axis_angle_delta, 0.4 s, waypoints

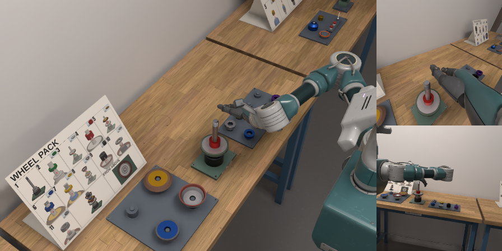R 506 -152 202, 44 30 -85, 55 -84 -1, 30, tips 69 87 86, 32 129 111, 6 136 119, -19 119 117, -44 104 100. Base. Camera 32 709 1244, 41 -55 -73, -81 -58 -2

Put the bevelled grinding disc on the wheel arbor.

position: 5.2 7.4 3.7; rotation: -0.25 0.60 0.76 4.8; gripper: 1.8; thumb: 0.0 0.0 0.1; index: -0.2 -1.3 0.6; middle: 0.0 -1.5 0.6; ring: 0.1 -1.2 0.4; little: 0.3 -1.3 0.5
base: 0.0 0.0 0.0
